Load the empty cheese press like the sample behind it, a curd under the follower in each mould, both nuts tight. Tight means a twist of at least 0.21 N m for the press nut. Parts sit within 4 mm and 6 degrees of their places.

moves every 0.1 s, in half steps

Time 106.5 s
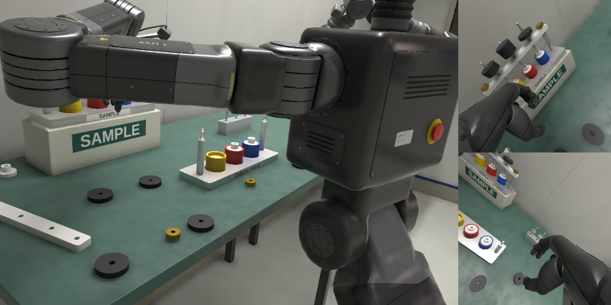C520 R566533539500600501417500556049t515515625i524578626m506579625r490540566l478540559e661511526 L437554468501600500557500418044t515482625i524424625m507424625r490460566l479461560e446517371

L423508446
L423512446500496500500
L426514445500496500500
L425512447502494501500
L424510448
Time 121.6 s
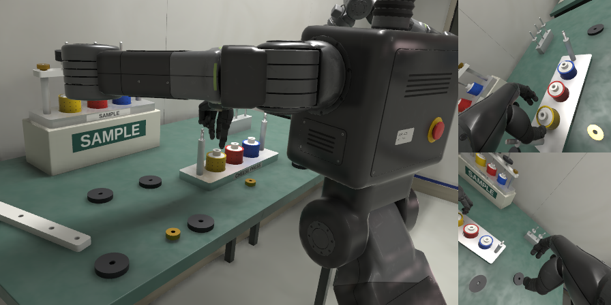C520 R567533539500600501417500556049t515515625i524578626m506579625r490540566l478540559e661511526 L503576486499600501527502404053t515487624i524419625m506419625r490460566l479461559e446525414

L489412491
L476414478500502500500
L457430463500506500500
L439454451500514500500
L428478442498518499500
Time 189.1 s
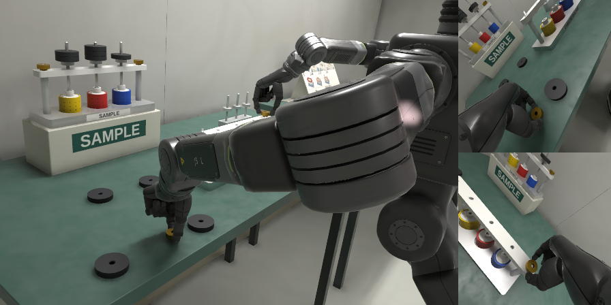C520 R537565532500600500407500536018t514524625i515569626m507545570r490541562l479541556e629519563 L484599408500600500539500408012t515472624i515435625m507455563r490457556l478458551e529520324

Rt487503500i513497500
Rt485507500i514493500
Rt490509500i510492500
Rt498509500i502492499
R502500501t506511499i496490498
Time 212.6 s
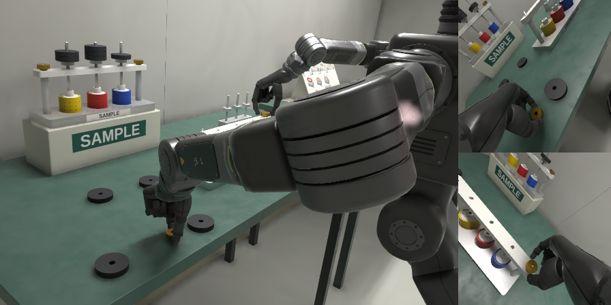C520 R537566532500600500407500536017t507525625i523568626m507545570r490541562l479541556e629519563 L484599408500600500539500408012t515472624i515435625m507455563r490457556l478458551e529520323

Rt491508499i508492499
R502500501t500509499i501492499
Rt506510500i495490499
Rt508510499i494490498
Rt509506500i495494498
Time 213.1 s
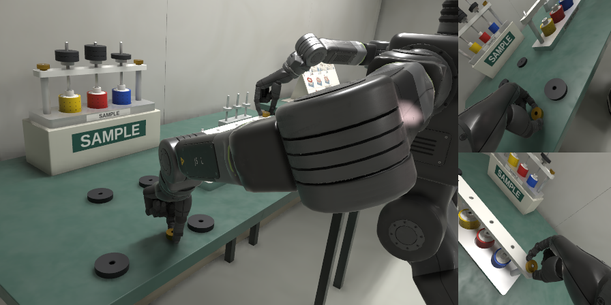C520 R537566532500600500407500536002t500534625i529558626m507545570r490541562l479541556e629519563 L484599408500600500539500408012t515472624i515435625m507455563r490457556l478458551e529520324

Rt509505500
Rt510505500i495495498
Rt511506499i495495498
Rt511506498i493495497
Rt512507498i494494497
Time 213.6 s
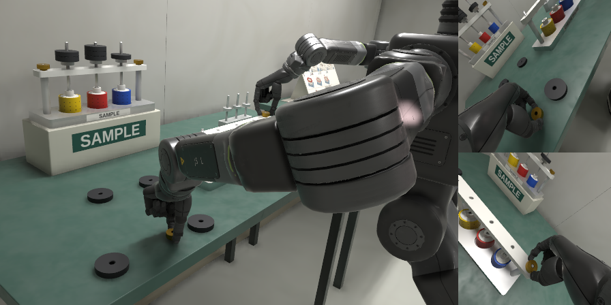C520 R537566532500600500407500536008t505530625i524562626m507545570r490541562l479541556e629519563 L484599408500600500539500408012t515472624i515435625m507455563r490457556l478458551e529520324

Rt511508497i494493497
Rt510509498i495492498
hold
Rt503498500i498502500
Rt501496500i499505500
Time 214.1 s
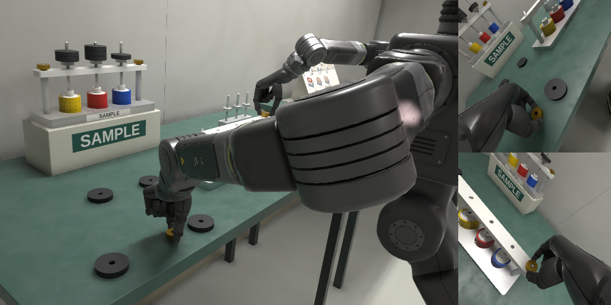C520 R537566532500600500407500536013t514528625i515565626m507545570r490541562l479541556e629519563 L484599408500600500539500408012t515472624i515435625m507455563r490457556l478458551e529520324

Rt500496500i501505500
Rt494498500i505502500
Rt488502500i511498500
Rt485506500i514494500
Rt489508500i511492500
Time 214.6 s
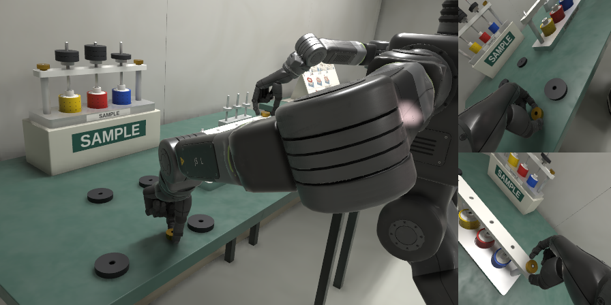C520 R537566531500600500407500536015t503526625i526567626m507545570r490541562l479541556e629519563 L484599408500600500539500408012t515472624i515435625m507455563r490457556l478458551e529520323

Rt496509499i504492499
Rt504510499i497490498
Rt508511499i494490497
Rt509506500i495493498
Rt509506500
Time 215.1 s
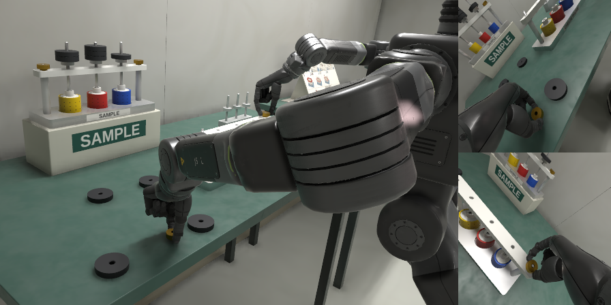C520 R537566531500600500407500536003t500534625i528559625m507545570r490541562l479541556e629519563 L484599408500600500539500408012t515472624i515435625m507455563r490457556l478458551e529520324

Rt510505500i496494498
Rt511506499i495495498
Rt511506499i493495498
Rt512507498i493494497
Rt511508497i493493497
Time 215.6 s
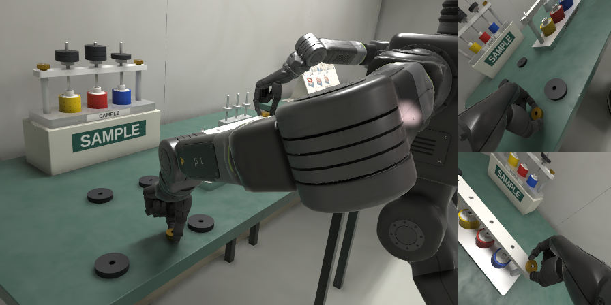C520 R537566532500600500407500536009t506530625i522563626m507545570r490541562l479541556e629519563 L484599408500600500539500408012t515472624i515435625m507455563r490457556l478458551e529520324

Rt511509497i495492497
Ri496491497
Rt504500500i497501500
Rt502497500i499504500
Rt501496500i500505500
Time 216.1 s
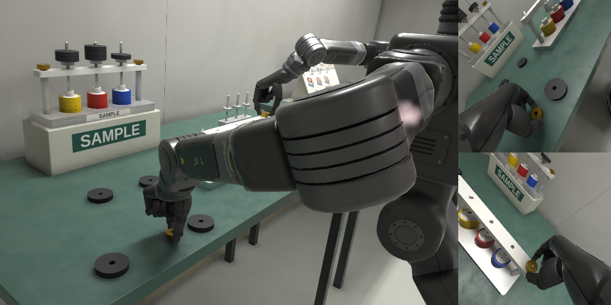C520 R537566532500600500407500536014t514526625i515566626m507545570r490541562l479541556e629519563 L484599408500600500539500408012t515472624i515435625m507455563r490457556l478458551e529520324

Rt497497500i503503500
Rt490500500i509500500
Rt485505500i514495500
Rt486508500i514493500 Lt501486496i502511497
Rt493509500i507492500
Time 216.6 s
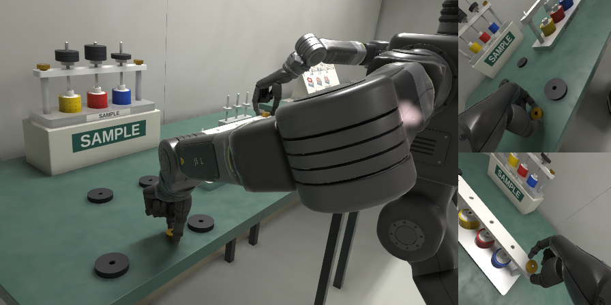C520 R537566532500600500407500536012t500527625i529565626m507545570r490541562l479541556e629519563 L484599408500600500539500408012t515472624i515435625m507455563r490457556l478458551e529520323

Rt501510500i499491499
Rt507511500i494490498
Rt509510499i494490497
Rt509506500i495494498
Rt510506499
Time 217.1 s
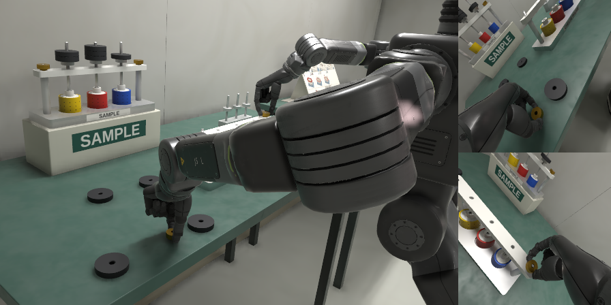C520 R537566531500600500407500536003t500534625i529559626m507545570r490541562l479541556e629519563 L484599408500600500539500408012t514472624i515435625m507455563r490457556l478458551e529520324

Rt510505499i495495498
Rt511506498i494495497
Rt511506498i493494497
Rt512507498i493494497
Rt512508498i494493497
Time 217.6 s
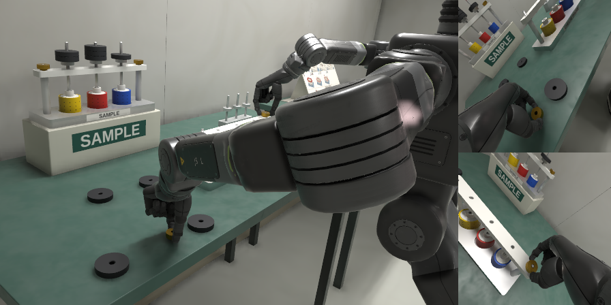C520 R537566532500600500407500536010t506529625i521563626m507545570r490541562l479541556e629519563 L484599408500600500539500408012t514472624i515435625m507455563r490457556l478458551e529520324

Rt511509498i496492498
hold
Rt503498500i498503500
Rt502495500i499505500
Rt499496500i501505500
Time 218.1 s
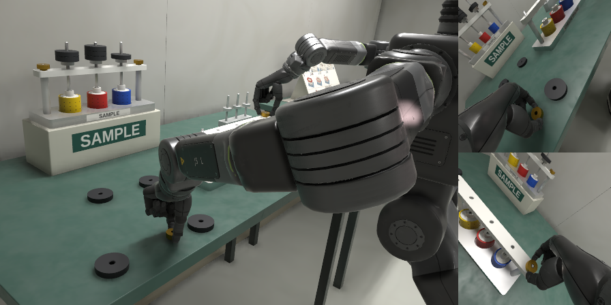C520 R537566532500600500407500536016t514525625i515567626m507545570r490541562l479541556e629519563 L484599408500600500539500408012t514472624i515435625m507455563r490457556l478458551e529520324

Rt493499500i507502500
Rt487503500i513497500
Rt485507500i514493500
Rt490509500i510492500
Rt498509499i502492499
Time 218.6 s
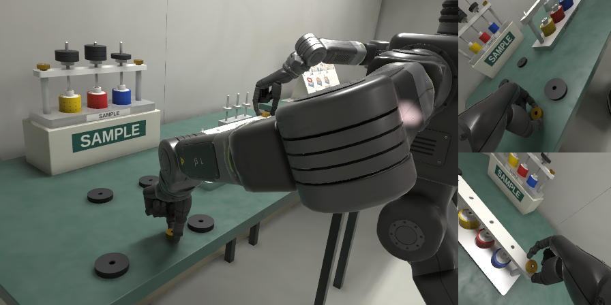C520 R537566532500600500407500536011t498529625i531563626m507545570r490541562l479541556e629519563 L484599408500600500539500408012t514472624i515435625m507455563r490457556l478458551e529520324

Rt506511499i496490498
Rt508510499i493489497
Rt509506500i495493498
Rt509506500i495494498
Rt510505500i495495498
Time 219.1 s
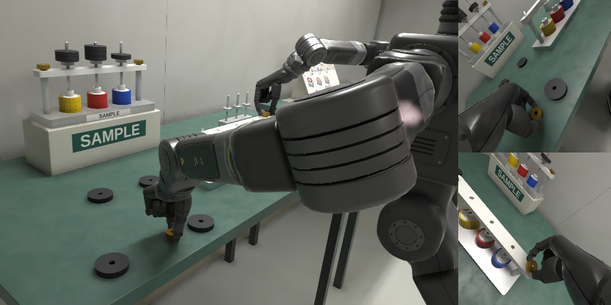C520 R537566531500600500407500536003t500534625i528559626m507545570r490541562l479541556e629519563 L484599408500600500539500408012t514472624i515435625m507455563r490457556l478458551e529520324

Rt511505499i495495498
Rt512506498i494495497
Rt512506498i493494497
Rt513507498i494493497
Rt513507499i495492498
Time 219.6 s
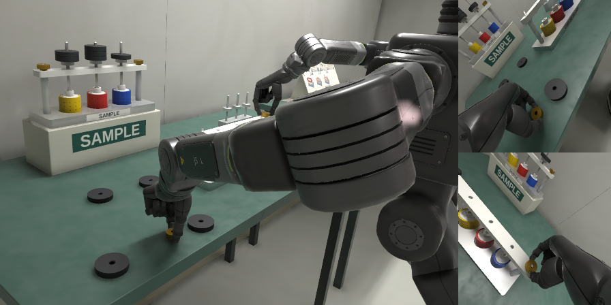C520 R537566532500600500407500536009t505530624i521563626m507545570r490541562l479541556e629519563 L484599408500600500539500408012t514472624i515435625m507455563r490457556l478458551e529520324

Rt511509498i496492498
Rt506499500i497502500 Lt502487497i501513497
Rt504496500i498504500
Rt503496500i500505500
Rt497498500i504503500
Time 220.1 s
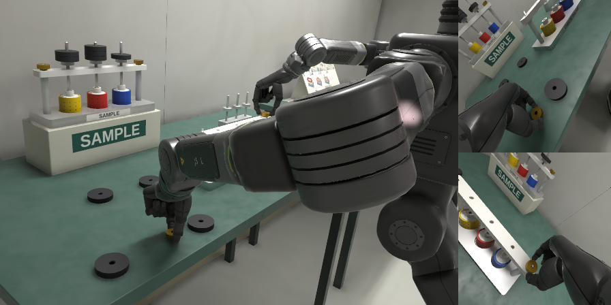C520 R537566532500600500407500536017t514524625i515568626m507545570r490541562l479541556e629519563 L484599408500600500539500408012t515471624i515434626m507455563r490457556l478458551e529520323

R502500501t489501500i510499500
Rt485506500i514494500
Rt487508500i513492500
Rt495509499i506492499
Rt503510499i498491498
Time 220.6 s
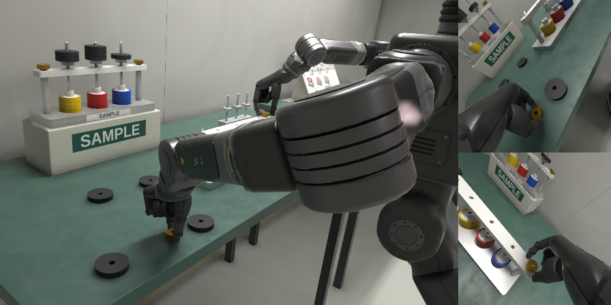C520 R537566531500600500407500536010t498529625i531563626m507545570r490541562l479541556e629519563 L484599408500600500539500408012t515471624i515434626m507455563r490457556l478458551e529520323

Rt508511499i494490497
Rt509506500i494493498
Rt509505500
Rt509505500i495494498
Rt510505499i495495498
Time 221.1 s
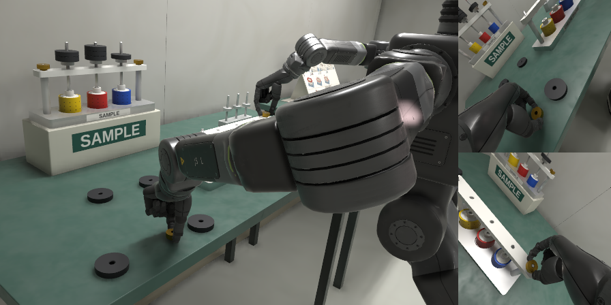C520 R537566531500600500407500536003t500534624i527559625m507545570r490541562l479541556e629519563 L484599408500600500539500408012t515471624i515434626m507455563r490457556l478458551e529520324

Rt512505499i494495498
Rt513505499i494495498
Rt513506498i493494497
Rt514507498i494493497
Ri495492497
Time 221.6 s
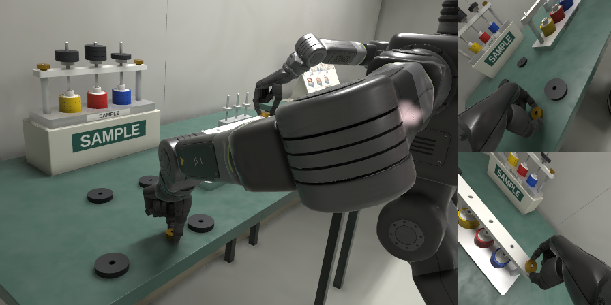C520 R537566532500600500407500536010t507529624i517564625m507545570r490541562l479541556e629519563 L484599408500600500539500408012t515471624i515434626m507455563r490457556l478458551e529520324

Rt509498501i497501500
Rt507496501i498504500
Rt506494500i499506500
Rt500497500i503503500
Rt492499500i508500500
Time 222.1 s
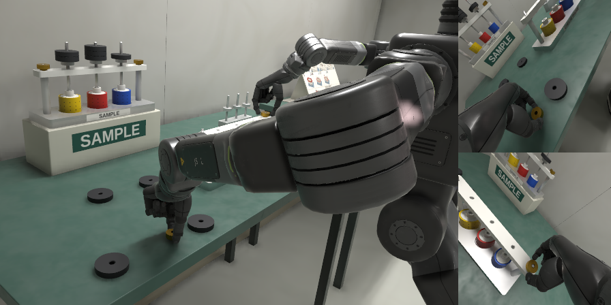C520 R537566531500600500407500536018t513524625i517569626m507545570r490541562l479541556e629519563 L484599408500600500539500408012t515471624i515434626m507455563r490457556l478458551e529520323

Rt486504500i513496500
Rt485508500i514493500
Rt491509500i508492500
Rt500509500i501491499
Rt507511499i495490498
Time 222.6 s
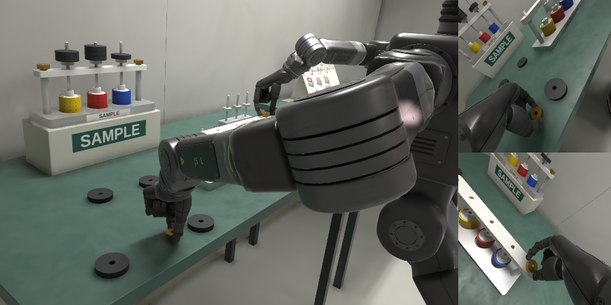C520 R537566531500600500407500536004t498533625i530559625m507545570r490541562l479541556e629519563 L484599408500600500539500408012t515471624i515434626m507455563r490457556l478458551e529520323

Rt509510499i494490497
Rt509506500i495494498
Rt509505500
Rt510505499i495495498
Rt511505499i494495498
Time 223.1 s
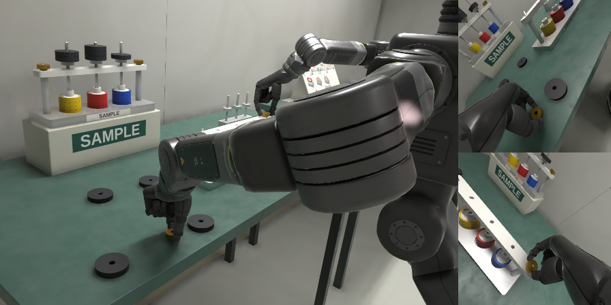C520 R537566531500600500407500536005t502532625i526560626m507545570r490541562l479541556e629519563 L484599408500600500539500408012t515471624i515434626m507455563r490457556l478458551e529520324

Rt512506498i494495497
Rt512506498i493494497
Rt513507498i494493497
Rt513508499i494492498 Lt500488497i502514496
Rt512509499
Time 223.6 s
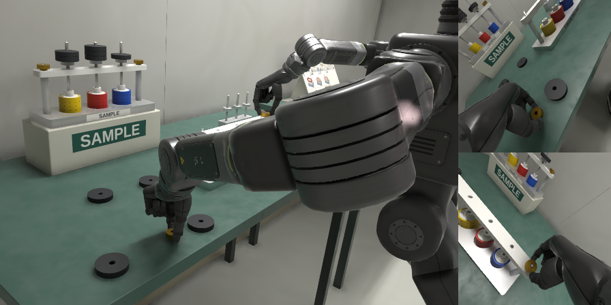C520 R537566532500600500407500536010t507530624i516564626m507545570r490541562l479541556e629519563 L484599408500600500539500408012t514472624i515435626m507455563r490457556l478458551e529520324

Rt509506499i499494498
Rt507499500i500500499
Rt506494500i500506500
Rt506494500
hold
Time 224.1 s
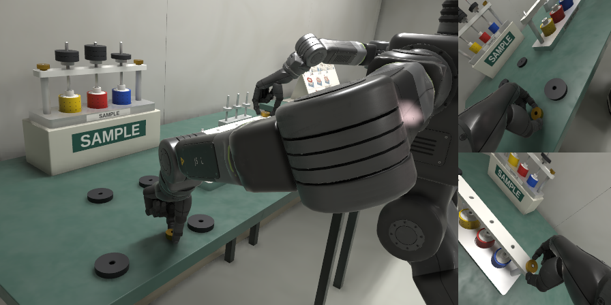C520 R537566532500600500407500536017t514525624i515569626m507545570r490541562l479541556e629519563 L484599408500600500539500408012t514472624i515435626m507455563r490457556l478458551e529520324

hold
hold
hold
Rm500500502r500500501
Rm499500502r500499503l500500502
Rm499500502
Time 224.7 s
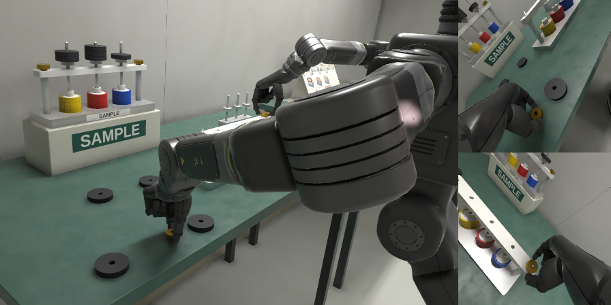C520 R537566531500600500407500536019t515523624i515570626m507544571r490541563l479541557e629519563 L484599408500600500539500408012t514472624i515435626m507455563r490457556l478458551e529520323

Rt500498500i500502500m499500502r500500502
Rm500500502r500500501l500498502
R501500503r500500501
Rm500499501l500499501
R502502501m500499501 Lt502487497
hold
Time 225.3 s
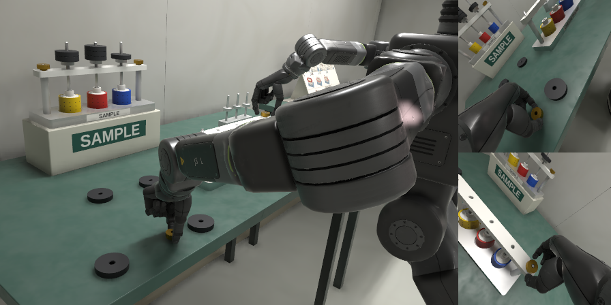C520 R537566532500600500407500536022t515521624i515572626m506544574r490540566l478539559e629520563 L484599408500600500539500408012t514472624i515435626m507455563r490457556l478458551e529520324

R503502502
hold
R502500501
R502500501
hold
R502500501
R502500501
R502502501
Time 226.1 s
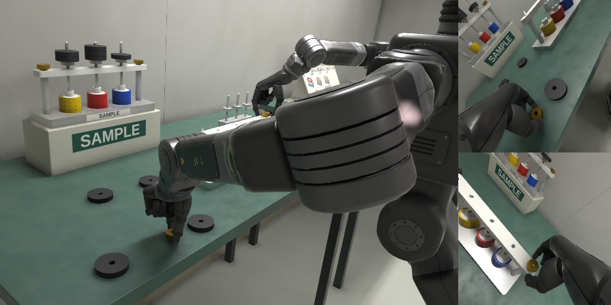C520 R537567532500600500407500536022t515521624i515572626m506543574r490540566l478539559e629520563 L484599408500600500539500408012t514472624i515435626m507455563r490457556l478458551e529520324

R501502503
hold
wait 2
R502498501
R502496501
R502494501
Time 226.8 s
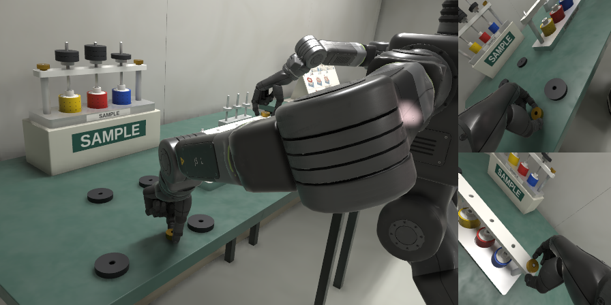C520 R537567532500600500407500536022t515521624i515572626m506543574r490540566l478539559e629520563 L484599408500600500539500408012t514472624i515435626m507455563r490457556l478458551e529520324

R501494503
R501494503
hold
R502496501
hold
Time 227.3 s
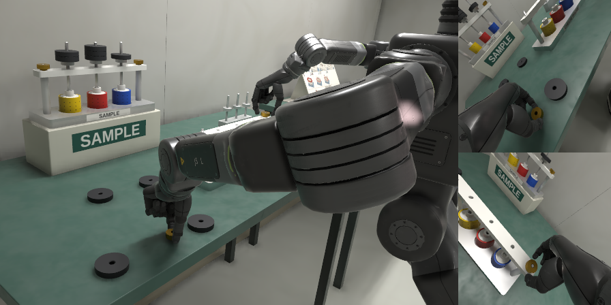C520 R537566532500600500407500536022t515521624i515572626m506543574r490540566l478539559e629520563 L484599408500600500539500408012t514472624i515435626m507455563r490457556l478458551e529520324

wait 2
Rt501504501i500494500
hold
Rt500505500i500494500
Rt500506500i500494500
Rt500506500i500494500
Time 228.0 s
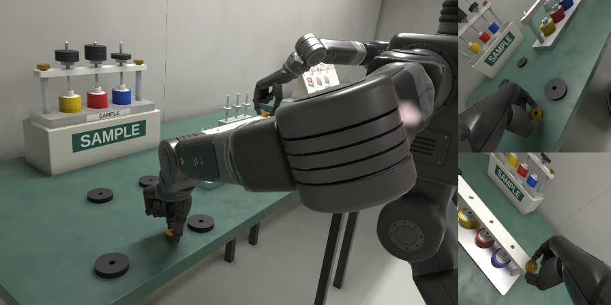C520 R537566532500600500407500536014t515526625i515566626m506543574r490540566l478539559e629519563 L484599408500600500539500408012t514472624i515435626m507455563r490457556l478458551e529520324

Rt500504499i500496499
Rt500508497i501491497m500500498r500500498l501500499
Rt501513496i502487495m500500497r500500497l501500497
Rt501514496i502486495m500500497
Ri502486496m500500497r500500497l501500497
Rm500500497r500500497
Rm500500497l501501498
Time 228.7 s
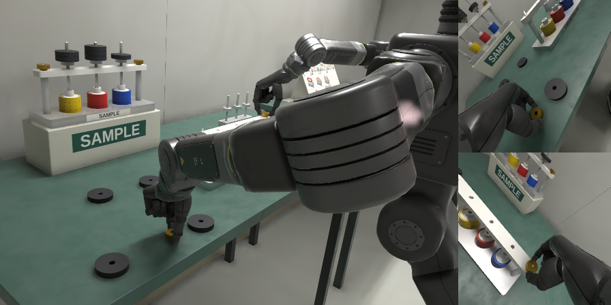C520 R537566532500600500407500536012t515527624i515564625m506544570r490540562l479539556e629520563 L484599408500600500539500408012t514472624i515435626m507455563r490457556l478458551e529520323

Rm500500497r500500497l500500498
hold
Rm500500497r500501497l500500498
hold
Rm500500497r500501498l500501498
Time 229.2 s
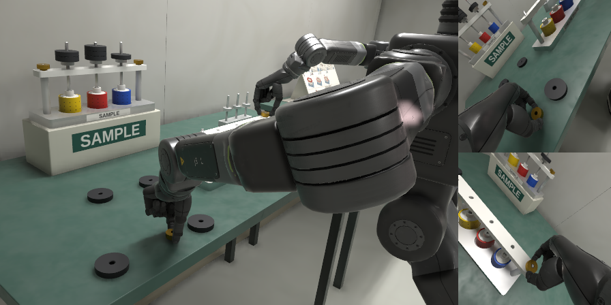C520 R537566532500600500407500536012t515527624i515565625m506544565r490541558l479540552e629520563 L484599408500600500539500408012t514472624i515435626m507455563r490457556l478458551e529520323

hold
hold
Rm500501499r500501499l500501499
hold
hold
Rr499502499l500501500
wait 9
R502498501500508500500
R502498501500520500500
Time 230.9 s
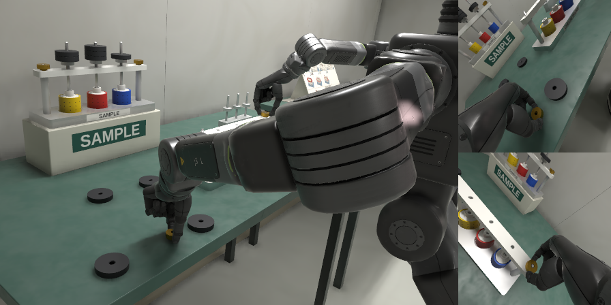C520 R537566532500600500407500538013t515527624i515565625m507545563r490543556l478542551e629520562 L484599408500600500539500408012t514472624i515435626m507455563r490457556l478458551e529520323

R502498501500528500500
R501498503499532502500
R501498503499532502500
R502498501500532500500
R502500501501532498500
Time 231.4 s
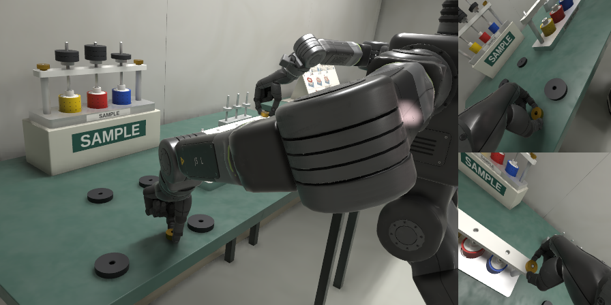C520 R537566532499600500421499562012t513527624i515564625m507545563r490543556l478542551e623520561 L484599408500600500539500408012t514472624i515435626m507455563r490457556l478458551e529520324

R502500501500532500500t505514497
R502498501500532500500
R502498501498532499500
R502500501498532499500
R502500501500532500500
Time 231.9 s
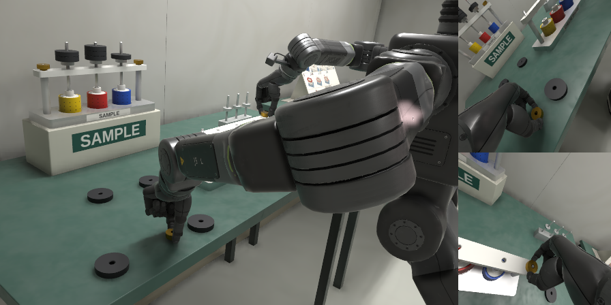C520 R537566532499600500440500580012t512527624i516564625m507545563r490543556l478542551e615521559 L484599408500600500539500408012t514472624i515435626m507455563r490457556l478458551e529520324

R502500501500532500500
R503500502500532500500t507514496i501487496
R503500502501532498500
R500498500500532500500t509514496
R498498499500532500500
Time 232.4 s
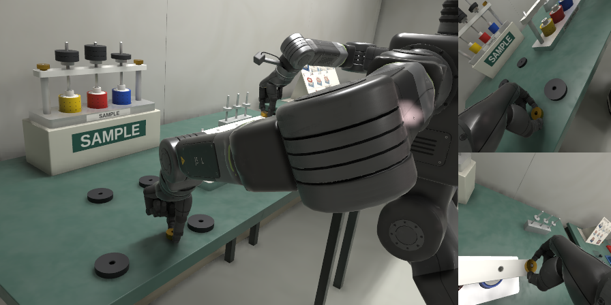C520 R538566532499600500468500595012t512527624i515564625m507545563r490543556l478542551e608522557 L484599408500600500539500408012t514472624i515435626m507455563r490457556l478458551e529520324

R500498500500532500500
R502498501500526500500t504512497i501489497
R503498502t504513497i502488497
Rt504514497i502487496
hold
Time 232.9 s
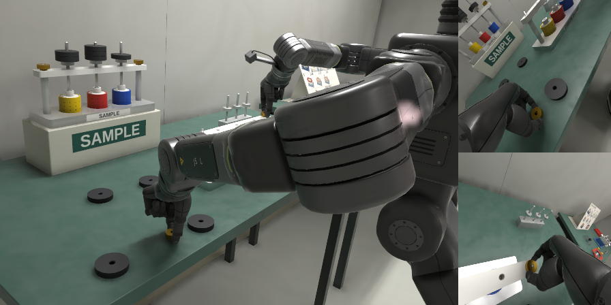C520 R538566532499600500484500599013t515527624i515564626m507545563r490543556l478542551e604523555 L484599408500600500539500408012t514472624i515435626m507455563r490457556l478458551e529520323

hold
R502500501500512500500
R502500501500532500500
R502500501498546499500
R502498501500552500500
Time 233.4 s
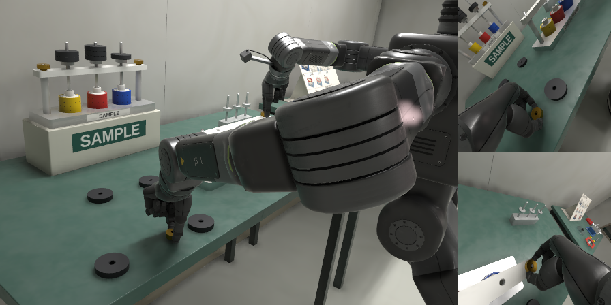C520 R538566532499600500503500600013t514527624i515564625m507545563r490543556l478542551e600520553 L484599408500600500539500408012t514472624i515435626m507455563r490457556l478458551e529520324

R502498501500556500500
R501498503500560500500
R501498503500562500500t504513497i501489497
R502498501500564500500
R502498501500558500500t506515496i501488496
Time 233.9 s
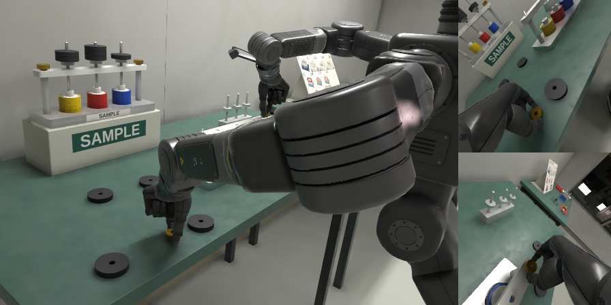C520 R538566531499600501554500584012t513527624i515564625m507545563r490543556l478542551e592507547 L484599408500600500539500408012t514472624i515435626m507455563r490457556l478458551e529520324

R501498503499548502500
R501498503499542502500t508514497i502488497
R501498503500540500500
R501498503500536500500 Lt502488497
R501500503498522499500
